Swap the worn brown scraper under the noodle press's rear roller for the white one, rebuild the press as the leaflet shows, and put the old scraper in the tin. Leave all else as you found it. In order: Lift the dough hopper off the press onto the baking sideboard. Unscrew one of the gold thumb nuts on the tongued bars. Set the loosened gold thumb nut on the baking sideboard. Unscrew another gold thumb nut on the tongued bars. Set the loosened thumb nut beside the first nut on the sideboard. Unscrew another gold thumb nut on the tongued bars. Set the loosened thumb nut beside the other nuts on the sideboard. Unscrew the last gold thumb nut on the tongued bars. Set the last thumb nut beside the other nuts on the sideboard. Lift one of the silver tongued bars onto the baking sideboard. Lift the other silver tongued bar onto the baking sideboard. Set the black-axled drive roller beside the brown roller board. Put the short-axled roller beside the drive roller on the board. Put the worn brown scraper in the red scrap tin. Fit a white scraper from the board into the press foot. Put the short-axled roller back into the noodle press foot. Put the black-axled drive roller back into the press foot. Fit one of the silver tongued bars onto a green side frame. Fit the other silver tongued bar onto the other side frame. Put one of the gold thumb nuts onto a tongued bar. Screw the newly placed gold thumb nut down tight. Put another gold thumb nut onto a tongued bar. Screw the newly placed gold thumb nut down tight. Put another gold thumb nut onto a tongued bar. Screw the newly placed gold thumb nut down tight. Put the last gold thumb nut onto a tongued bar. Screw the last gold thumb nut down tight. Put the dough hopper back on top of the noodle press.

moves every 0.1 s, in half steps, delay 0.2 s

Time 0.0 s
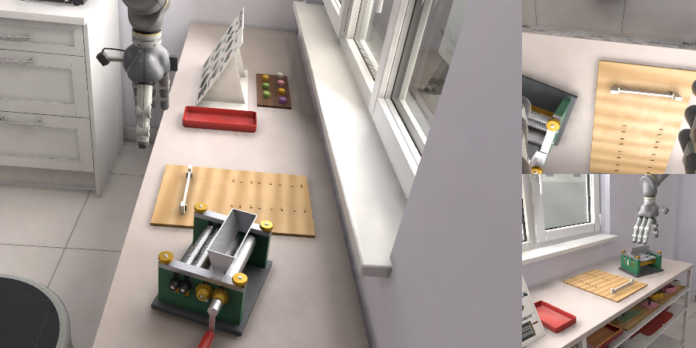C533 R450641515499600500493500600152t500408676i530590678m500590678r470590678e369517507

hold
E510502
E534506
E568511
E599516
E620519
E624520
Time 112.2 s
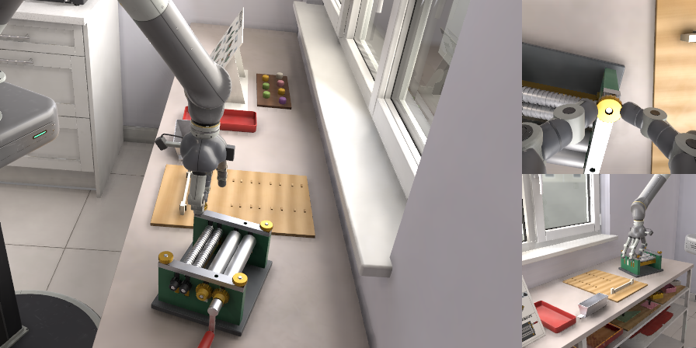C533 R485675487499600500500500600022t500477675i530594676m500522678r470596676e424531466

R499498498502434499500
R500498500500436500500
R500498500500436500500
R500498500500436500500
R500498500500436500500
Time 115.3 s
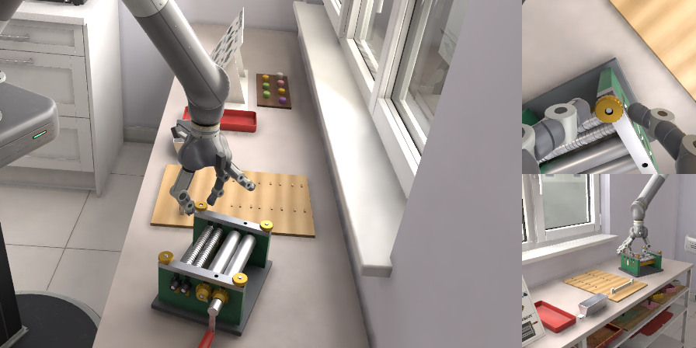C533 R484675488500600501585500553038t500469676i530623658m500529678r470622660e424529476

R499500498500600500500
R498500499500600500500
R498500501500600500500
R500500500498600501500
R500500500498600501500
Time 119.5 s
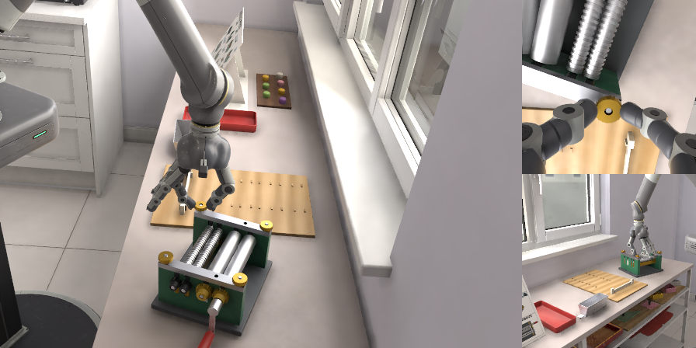C533 R486675487500600499401500485022t500476676i530603673m500521678r470603673e422534513

R500498500500436500500i500497501
R500496500500434500500i500495502
R500496500500436500500
R499498498500436500500
R499498498502436499500
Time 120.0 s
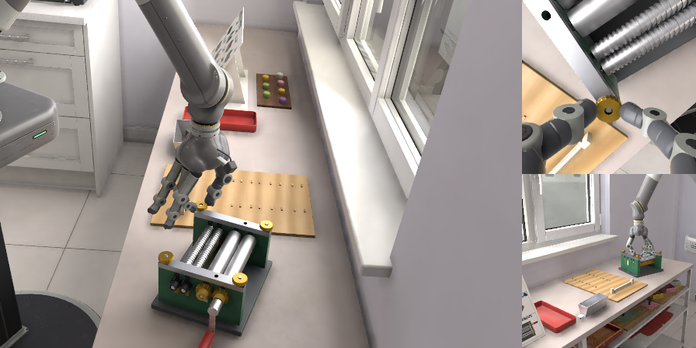C533 R486675488501600499434500425022t500476676i530596676m500521678r470603674e422531506

R498498499502436501500
R498498501501436502500
R498498501500436500500
R498498499500436500500
R498498499500436500500
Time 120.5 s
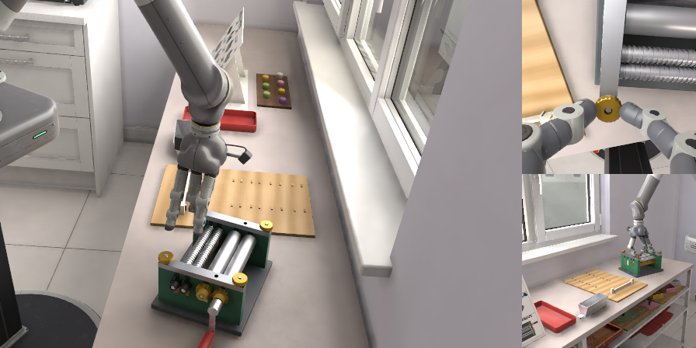C533 R486675488501600500485500401022t500476676i530595676m500521678r470603674e422530498

R498498501500434500500
R498498499500434500500
R498498499500436500500
R498498499500436500500
R498498499501436502500
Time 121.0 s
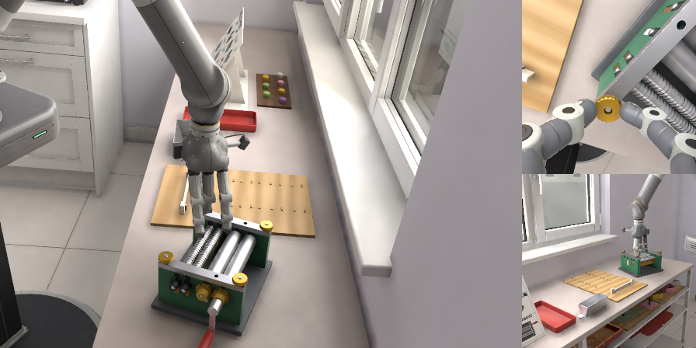C533 R485675488501600500547500412022t500476676i530595676m500521678r470603674e422529492

R498498499501436502500
R498498499500436500500
R498498499500436500500
R498500499500436500500
R499500498500436500500
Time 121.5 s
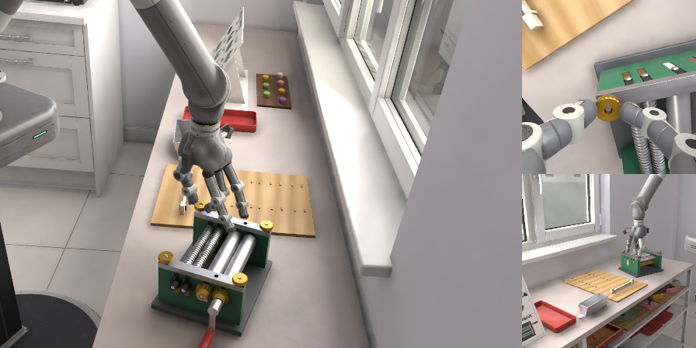C533 R485675488500600501590500456022t500476676i530595676m500521678r470603674e423528485

R499498496500436500500
R499498496500436500500
R499500498500436500500
R499500498500436500500
R499498496500436500500
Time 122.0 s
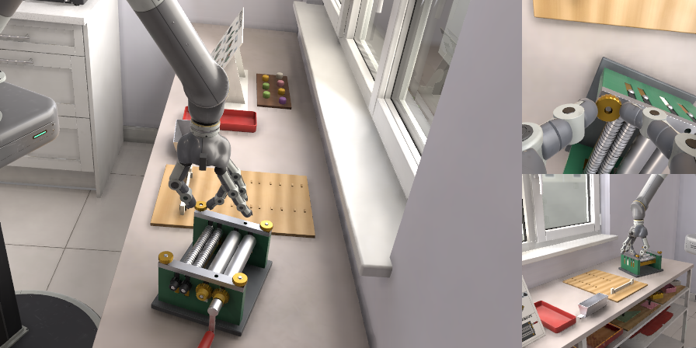C533 R485675488500600501598500518022t500476676i530595676m500521678r470603674e423529479

R499500498500434500500
R499500498500436500500
R499500498500436500500
R499500498498436501500
R499500498498436501500
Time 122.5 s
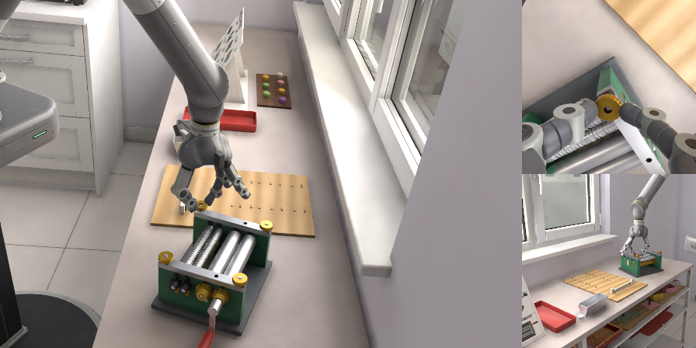C533 R484674488500600500569500573021t500477676i530595676m500521678r470603674e423529473

R499500498501436502500
R499500498501436502500
R499498498500436500500
R499498498500436500500
R499500498500436500500t500509497m500482494
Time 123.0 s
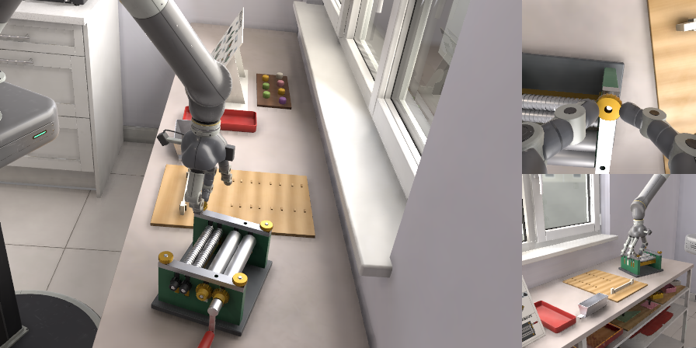C533 R485674487499600499512501599019t500478675i530595676m500521678r470603674e423530467

R499502496500436500500t500502499i500501500m500489496r500506496
R497502497501436502500t500496501i500506497m500496499r500509494
R499500496501436502500t500498501i500509495m500495499r500511493
R499500496500436500500i500509495m500494499
R499498496500436500500t500501501m500493498
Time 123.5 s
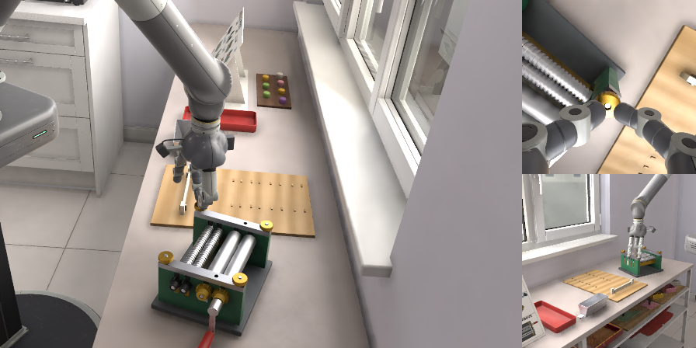C533 R485673487499600499446500584010t500483673i530602673m500516677r470609669e423531461

R499498498500436500500t500502500i500502499m500491497
R501498498500436500500t500503499i500499501m500490496r500500499
R500500500500518500500t500503499i500497502m500489496r500499501
Rt500503499i500496503m500489495r500496502
Rt500503499i500495503m500488495r500493504
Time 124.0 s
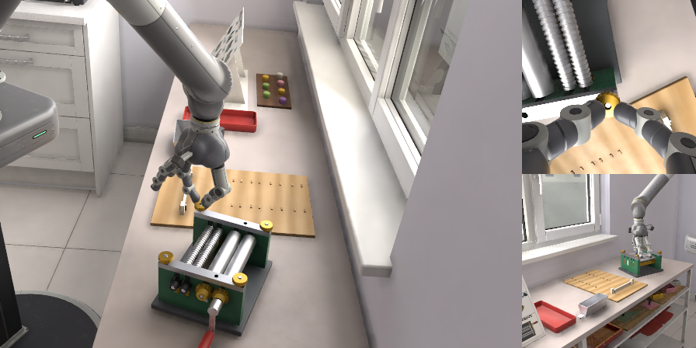C533 R485673487499600499426500567006t500485673i530603672m500514677r470613667e423532457

Rt500504498i500495502m500487494r500496503
hold
R500500500500500500500i500496501r500505497
Ri500497501
Rm500488495
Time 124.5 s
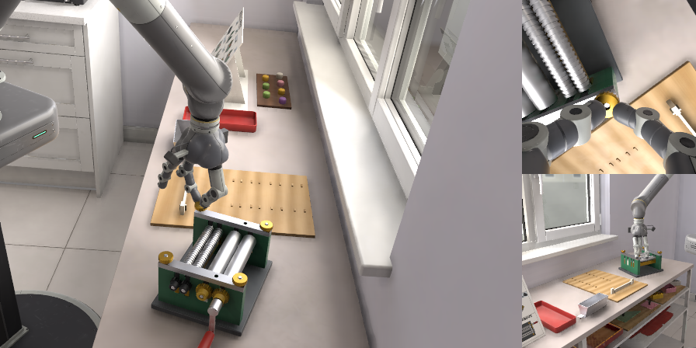C533 R485673487499600499427500568006t500484674i530597675m500514676r470608670e423532458

hold
R500500500500500500500i500499501
hold
Rr500499500
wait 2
Rt500501499i500505497m500493497r500504497
Rt500493501i500517491m500505500r500511492
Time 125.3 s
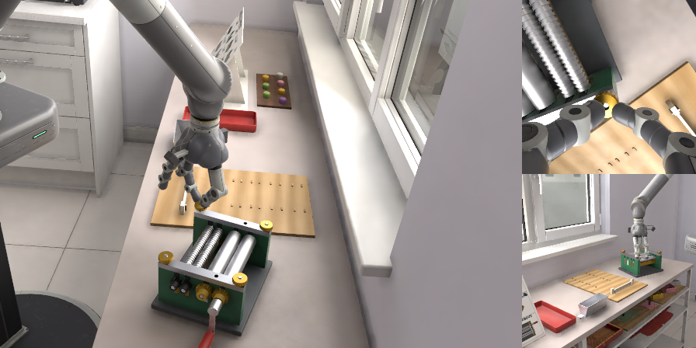C533 R485673488499600500427500568006t500484674i530595676m500513676r470607671e423532458

Rt500486502i500522487m500514502r500515489
Rt500485502i500521486m500517502r500514489
Ri500515488
Ri500510492
Rm500502500
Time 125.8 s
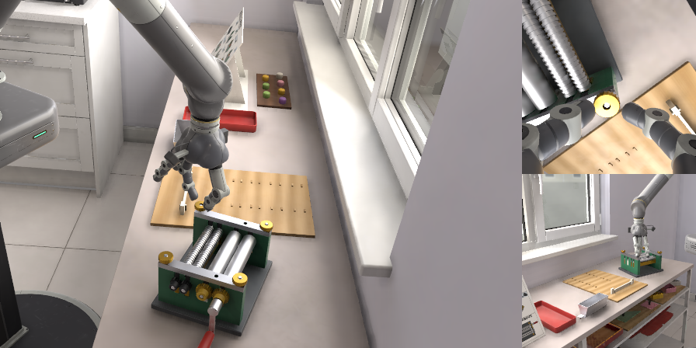C533 R485673487499600499427500568034t500471675i530619661m500528678r470623658e423532458

hold
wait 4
R501504498
R503510495500502500500
R503514495
R501514498
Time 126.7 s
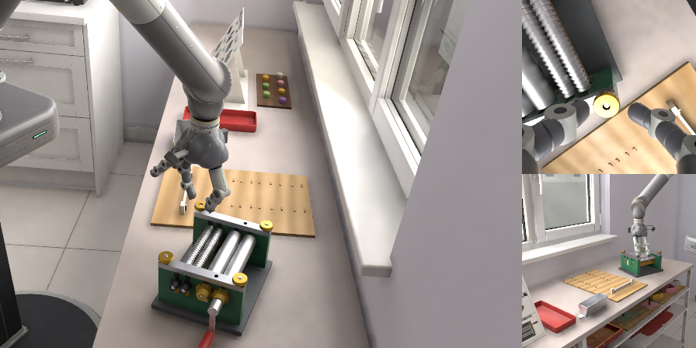C533 R485673487499600499427500568038t500468676i530625657m500530678r470624657e424533458

R500510500
hold
R498500501499500498500
hold
hold
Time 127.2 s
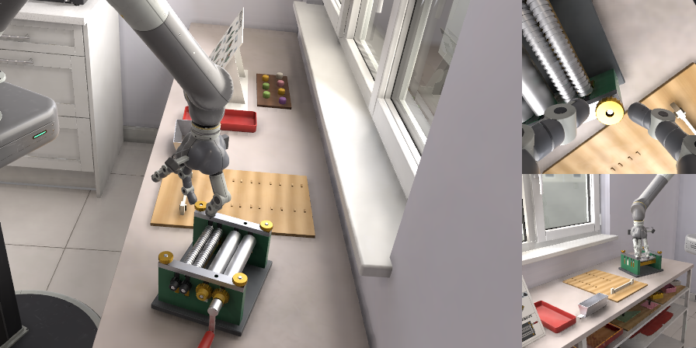C533 R485676487500600499427500569038t500468676i530625657m500530678r470624657e425534458

R502502499t500502500m500498500
Rt500504500m500495500
hold
R500500500t500504500m500496500
Rt500504500m500495500
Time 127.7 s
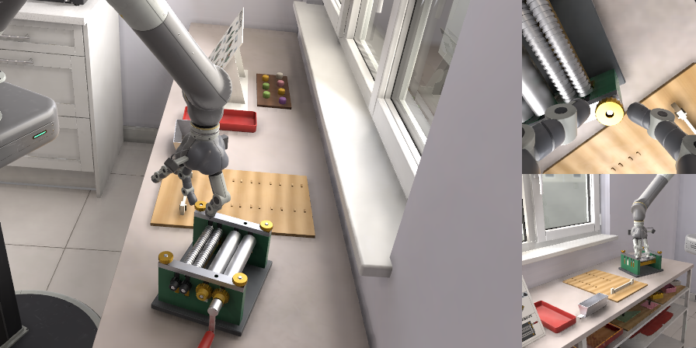C533 R485676487500600499427501569032t500471675i530625657m500526678r470624657e425534458

Rt500504500
Rt500504500m500501500
Rt500504501m500501500
Rt500501500i500499501m500496499
R500498500t500504498i500496504m500487496r500496504
R500496500t500508497i500493506m500481494r500493506
R500494500t500510496i500492507m500481493r500493506
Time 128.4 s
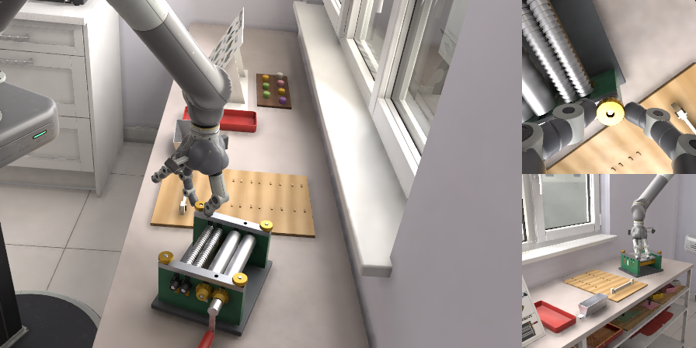C533 R485676487500600499427501569025t500476676i530625657m500524678r470624657e425534458

R500492500i500490508r500492506
R500492500t500511496i500492506r500492506
R500492500r500492506
R499494498i500496503r500492505
R499494498i500497502r500492505
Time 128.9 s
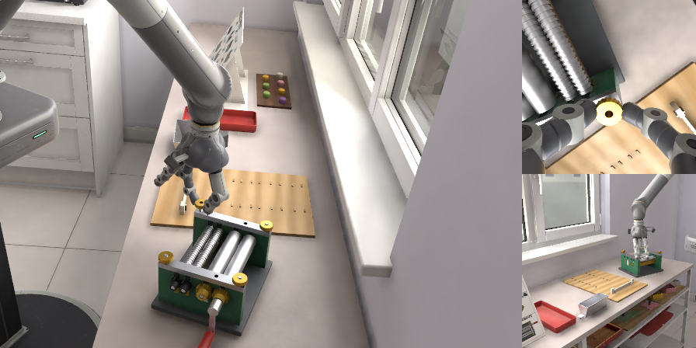C533 R485675487500600499427501569022t500476675i530612668m500522678r470613666e424533458

R500494500m500482494r500493504
R500492500r500492504
R500494500
R500494500i500499500r500494503
Rr500494503
